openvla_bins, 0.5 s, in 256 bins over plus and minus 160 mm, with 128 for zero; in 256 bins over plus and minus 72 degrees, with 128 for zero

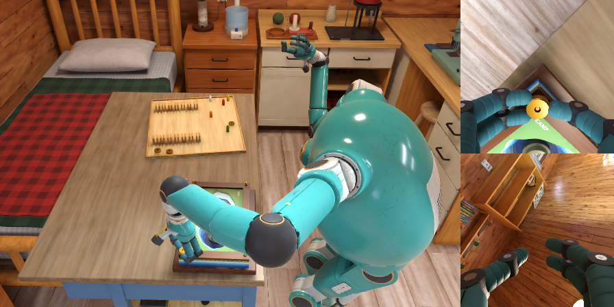R 220 -418 1452, -67 -13 -73, 74 -6 -67, 20, tips 0 -20 145, 12 18 147, -12 18 147. L -126 269 1047, 1 78 62, -67 -46 58, 16, tips 0 19 129, 12 -14 130, -12 -14 130. Base. Camera 1765, 0 -78 -62

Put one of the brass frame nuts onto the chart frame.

128 128 128 128 128 128 42 128 128 128 128 128 128 128 128 128 128 128 128 128 207 191 3 128 128 128 128 128 128 128 128 128 128 128 128
